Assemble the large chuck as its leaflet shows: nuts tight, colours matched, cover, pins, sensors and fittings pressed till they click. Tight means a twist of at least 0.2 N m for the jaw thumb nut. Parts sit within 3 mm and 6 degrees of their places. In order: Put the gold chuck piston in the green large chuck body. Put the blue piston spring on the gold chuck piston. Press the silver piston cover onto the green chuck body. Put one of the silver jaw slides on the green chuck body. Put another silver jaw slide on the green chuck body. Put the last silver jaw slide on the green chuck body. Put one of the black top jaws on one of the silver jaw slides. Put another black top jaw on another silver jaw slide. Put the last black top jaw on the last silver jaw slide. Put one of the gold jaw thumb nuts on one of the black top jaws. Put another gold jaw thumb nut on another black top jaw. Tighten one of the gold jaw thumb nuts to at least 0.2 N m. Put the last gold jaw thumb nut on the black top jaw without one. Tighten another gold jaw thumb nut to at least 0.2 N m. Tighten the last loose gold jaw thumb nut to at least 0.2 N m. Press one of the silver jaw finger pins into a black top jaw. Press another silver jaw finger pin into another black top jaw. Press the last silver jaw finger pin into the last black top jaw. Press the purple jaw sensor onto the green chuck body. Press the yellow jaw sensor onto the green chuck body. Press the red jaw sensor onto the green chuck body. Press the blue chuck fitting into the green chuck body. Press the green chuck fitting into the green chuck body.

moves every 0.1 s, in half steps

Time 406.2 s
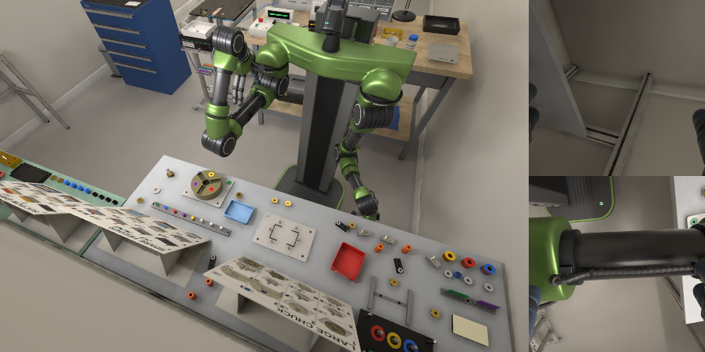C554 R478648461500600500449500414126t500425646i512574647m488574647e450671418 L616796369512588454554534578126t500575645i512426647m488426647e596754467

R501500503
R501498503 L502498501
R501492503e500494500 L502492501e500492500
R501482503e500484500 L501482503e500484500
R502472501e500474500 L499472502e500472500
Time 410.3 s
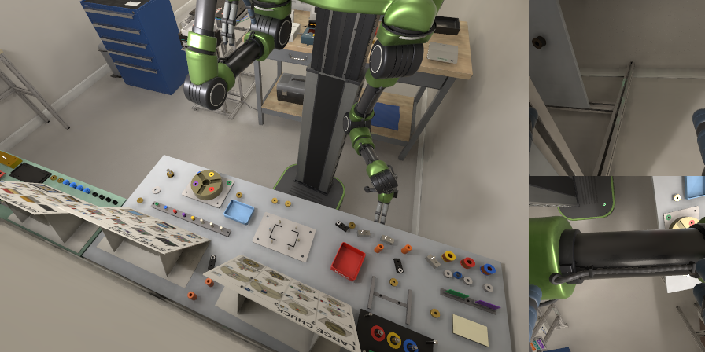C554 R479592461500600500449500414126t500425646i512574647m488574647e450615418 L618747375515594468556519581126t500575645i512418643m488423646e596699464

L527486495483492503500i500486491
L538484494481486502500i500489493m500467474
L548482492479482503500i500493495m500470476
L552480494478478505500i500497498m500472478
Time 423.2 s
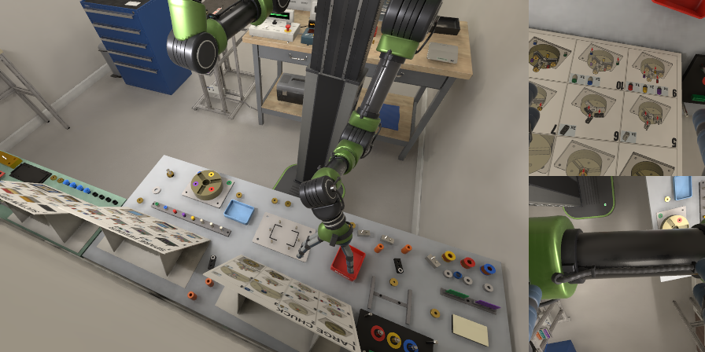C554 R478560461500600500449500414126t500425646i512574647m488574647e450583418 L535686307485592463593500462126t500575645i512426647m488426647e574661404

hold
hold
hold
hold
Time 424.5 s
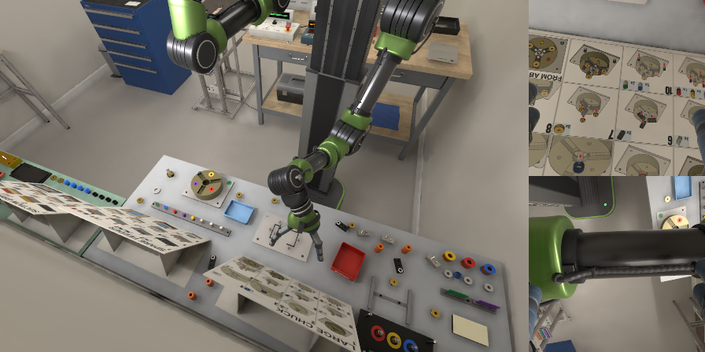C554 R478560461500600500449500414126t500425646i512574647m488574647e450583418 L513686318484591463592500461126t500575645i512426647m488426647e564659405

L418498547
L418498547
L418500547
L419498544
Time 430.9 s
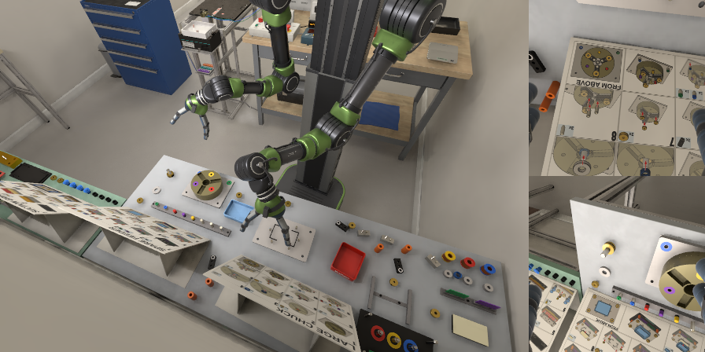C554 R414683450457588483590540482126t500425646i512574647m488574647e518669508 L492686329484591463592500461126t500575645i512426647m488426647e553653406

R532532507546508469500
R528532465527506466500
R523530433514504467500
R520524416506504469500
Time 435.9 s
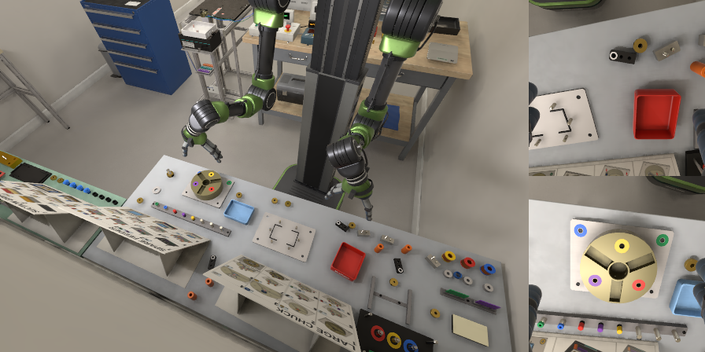C554 R428691417500600500598500481126t500425646i512574647m488574647e491669479 L562688353500600500578500437126t500575645i512426647m488426647e591671430

L501498503
B503498500
B513493500
R499500502 B526486500
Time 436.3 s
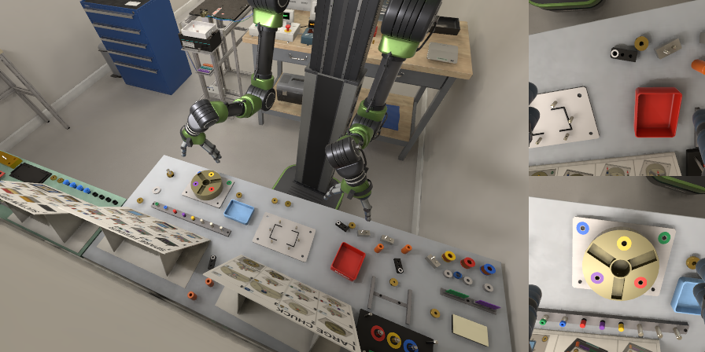C554 R426690415499600499598501481126t500425646i512574647m488574647e489669478 L560688352499600500578500437126t500575645i512426647m488426647e589671428

R492504498501500498500 B537480500
B545476500
L489502495 B548474499
R498502499 B546475499
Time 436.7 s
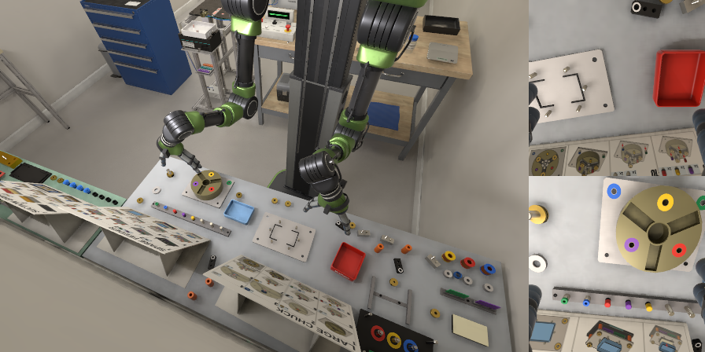C554 R405692403500600500598500481126t500425646i512574647m488574647e471669467 L539689340500600500578500437126t500575645i512426647m488426647e572671418

B538479500
B528485501
B515492500
hold
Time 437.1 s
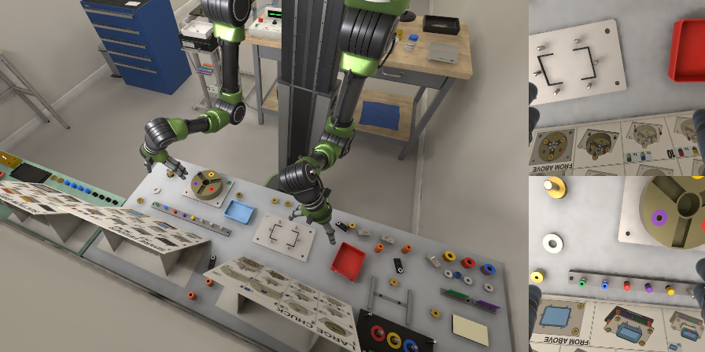C554 R396691398501600500598499481126t500425646i512574647m488574647e459669460 L529688334500600500578500437126t500575645i512426647m488426647e560671411

hold
hold
hold
hold
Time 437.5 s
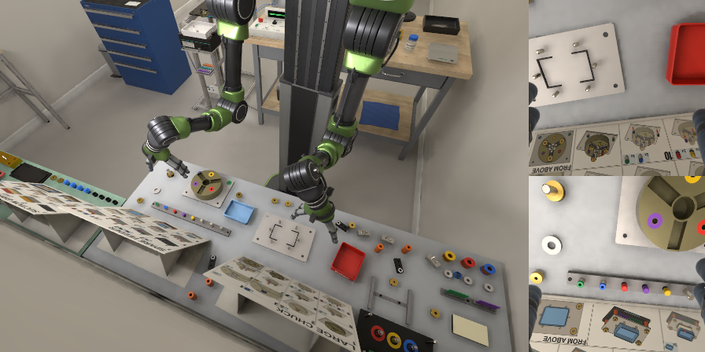C554 R397691398500600500598500481126t500425646i512574647m488574647e459669460 L531688335500600500578500437126t500575645i512426647m488426647e560671411

hold
hold
hold
hold
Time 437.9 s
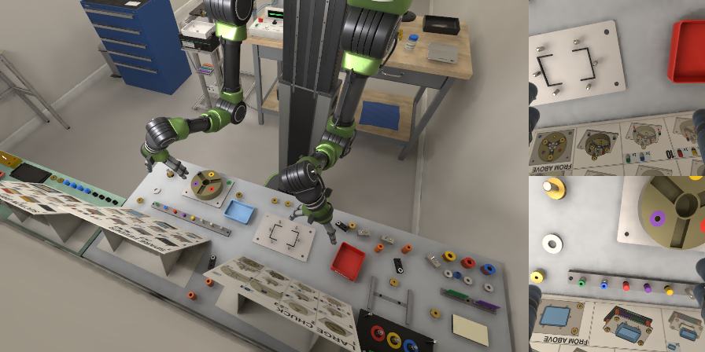C554 R396691398500600500598500481126t500425646i512574647m488574647e459669460 L530688334500600500578500437126t500575645i512426647m488426647e559671411

hold
hold
hold
hold
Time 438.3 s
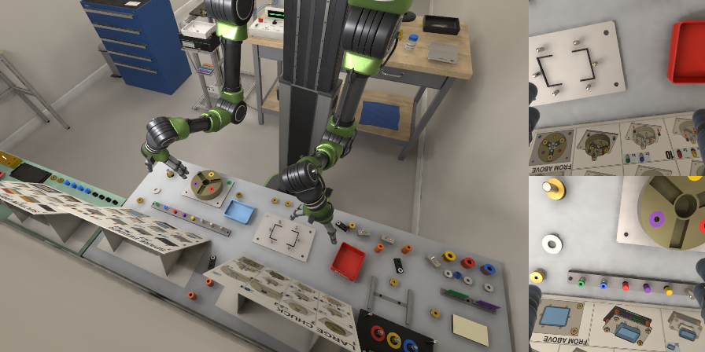C554 R396691398500600500598500481126t500425646i512574647m488574647e459669460 L530688334500600500578500437126t500575645i512426647m488426647e559671411

hold
hold
hold
hold
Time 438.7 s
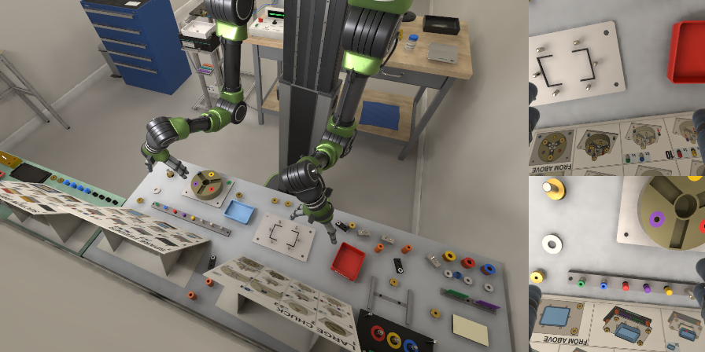C554 R397691398500600500598500481126t500425646i512574647m488574647e459669460 L530688335500600500578500437126t500575645i512426647m488426647e559671411

hold
hold
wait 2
R490516526500508500500t500505500i500495500m500495500
R478534551500516500500t500512500i500488500m500488500
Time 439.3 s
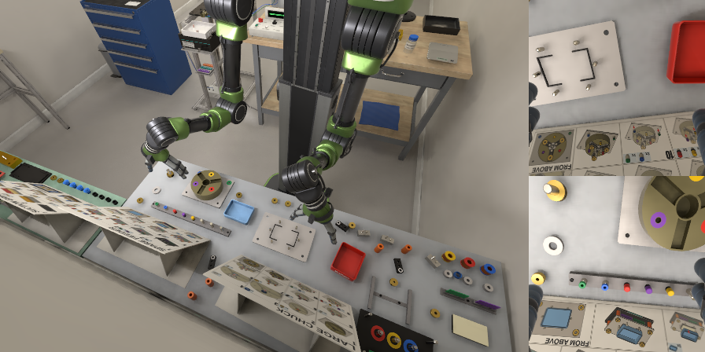C554 R396692400500600500598500479125t500428646i512570647m488570647e459669460 L530688334500600500578500437126t500575645i512426647m488426647e559671411

R468550571500522500500t500512500i500489500m500489500
R467554578500524500500t500511499i500489499m500489499
R466554577500524500500t500511500i500489500m500489500
R467554578500524500500t500511500i500489500m500489500
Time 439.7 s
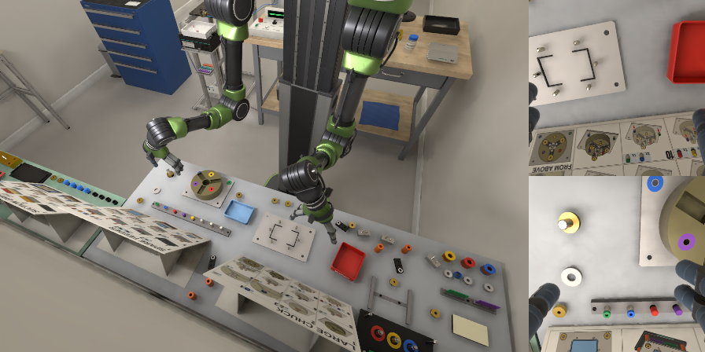C554 R390701412501600500594499466095t500443646i512555647m488555647e462670467 L530688335500600500578500437126t500575645i512426647m488426647e559671411

R466554577501524503500t500512500i500488500m500488500
R467554578501524503500t500511500i500489500m500489500
R466554577502524501500t500511500i500489500m500489500
R467550573500522500500t500512500i500488500m500488500
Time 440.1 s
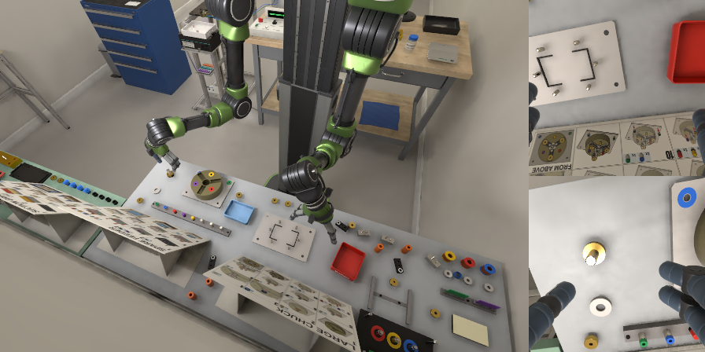C554 R384710424501600500589499453068t500457646i512542647m488542647e464671471 L530688335500600500578500437126t500575645i512426647m488426647e559671411

R477536553500516500500t500501500i500499500m500499500
Rt500507499i500494499m500494499
R497506510t500504500i500497500m500497500
Rt500505500i500495500m500495500
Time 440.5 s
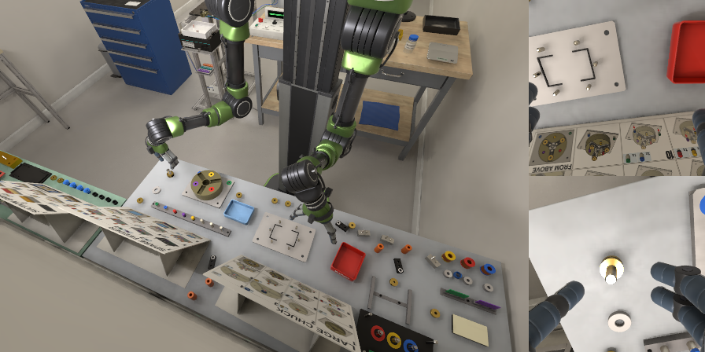C554 R381714429501600500586499449055t500464645i512536646m488536646e465671472 L530688335500600500578500437126t500575645i512426647m488426647e559671411

Rt500505500i500496500m500496500
R502498501t500514497i500489498m500489498
Rt500504500i500497500m500497500
Rt500497500i500501500m500501500
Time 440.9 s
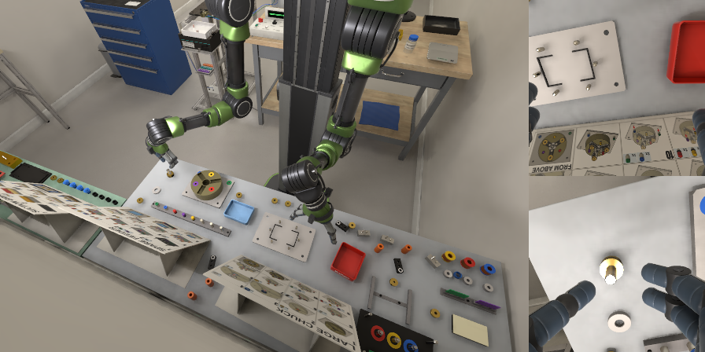C554 R382714429500600500586500449040t500472645i512529646m488529646e465671472 L530688335500600500578500437126t500575645i512426647m488426647e559671411

Rt500493501i500504501m500504501
hold
R497506501t500502500i500499500m500499500
R490520497t500511498i500492499m500492499
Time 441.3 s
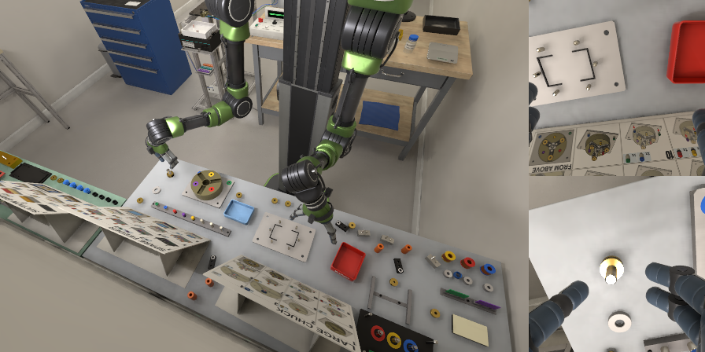C554 R381715429500600500586500449046t500468645i512532646m488532646e465671472 L530688335500600500578500437126t500575645i512426647m488426647e559671411

R482532496t500501500i500499500m500499500
R478540496502502501500t500509498i500492499m500492499
R479538497t500498501i500500501m500500501
R489534499
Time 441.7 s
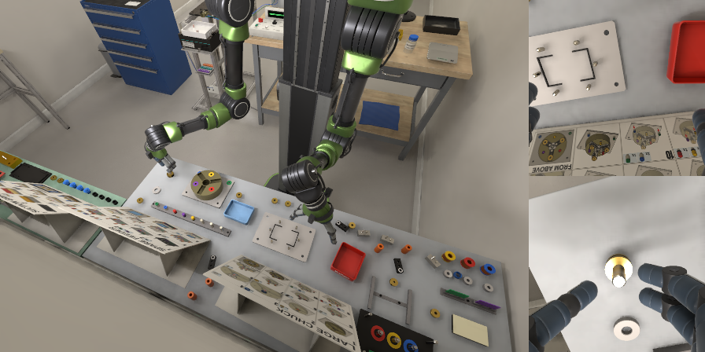C554 R378721428500600501586500448036t500474644i512527646m488527646e462671470 L530688335500600500578500437126t500575645i512426647m488426647e559671411

R496528500499500502500
R501526503i500501500m500501500
R501520503
R501512503
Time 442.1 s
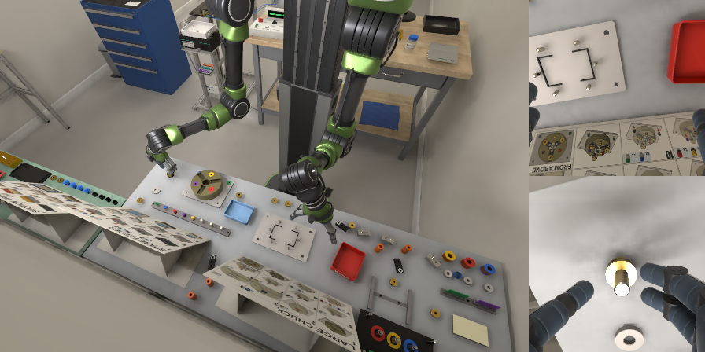C554 R377725428500600500586500448039t500471645i512528647m488528647e462671470 L530688335500600500578500437126t500575645i512426647m488426647e559671411

hold
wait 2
R502500501t500502500i500497500m500497500
R502502501t500503499i500497499m500497499
Rt500503500i500497500m500497500
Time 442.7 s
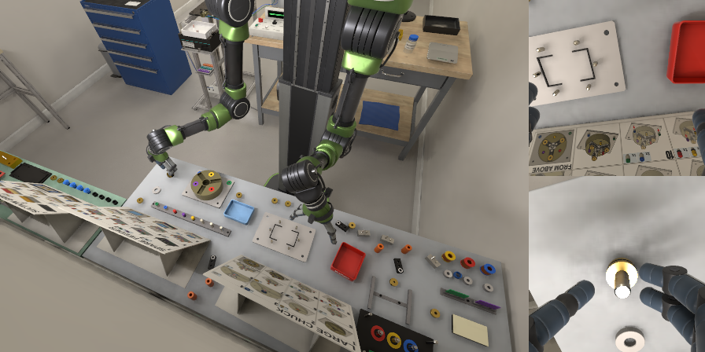C554 R377726428500600500586500448036t500473645i512526647m488526647e462671471 L530688335500600500578500437126t500575645i512426647m488426647e559671411

Rt500504500i500495500m500495500
Rt500503501
Rt500504500i500495500m500495500
Rt500504500i500495500m500495500
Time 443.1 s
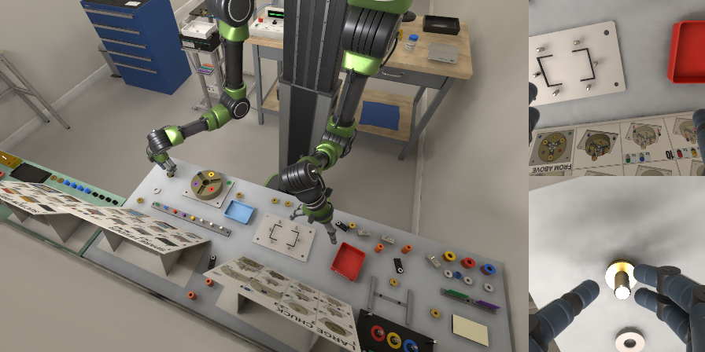C554 R377726428500600500586500448028t500477645i512522647m488522647e462671470 L530688335500600500578500437126t500575645i512426647m488426647e559671411

Rt500505500i500495500m500495500
Rt500504500i500495500m500495500
Rt500504500i500495500m500495500
Rt500504500i500495500m500495500
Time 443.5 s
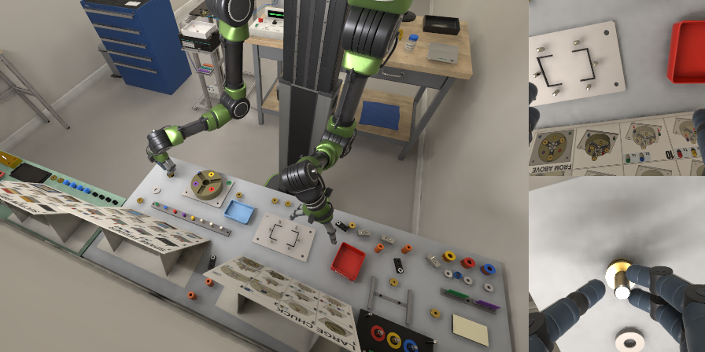C554 R377726428500600500586500448017t500482645i512516647m488516647e462671470 L530688335500600500578500437126t500575645i512426647m488426647e559671411

Rt500504500i500495500m500495500
Rt500504500i500495500m500499500
Rt500504500i500495500m500501500
Rt500504500i500495500
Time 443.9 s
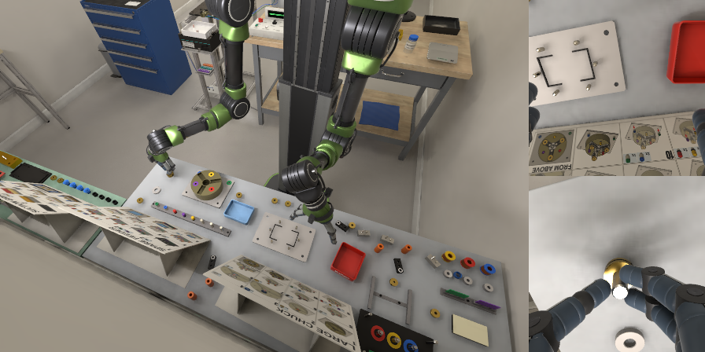C554 R377726428500600500586500448008t500487645i512510647m488513647e462671470 L530688335500600500578500437126t500575645i512426647m488426647e559671411

Rt500504500i500495500
Rt500501499i500498499m500498499
Rt500505497i500496497m500494498
Rt500506497i500495497m500493498
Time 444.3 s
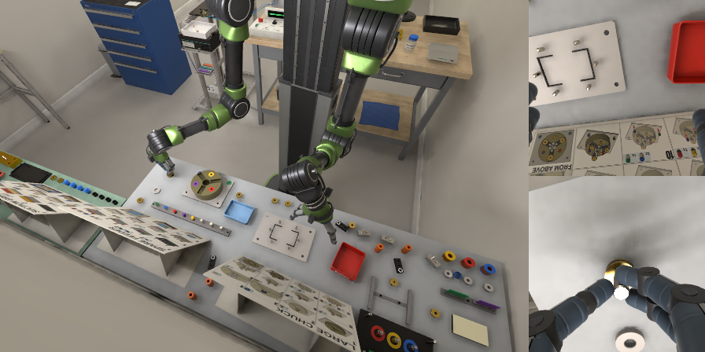C554 R377726428500600500586500448004t500489645i512507646m488513646e462671470 L530688335500600500578500437126t500575645i512426647m488426647e559671411

Rt500508497i500495498m500493498
Rt500509496i500495498m500492497
Rt500509496m500491496
Rm500489496
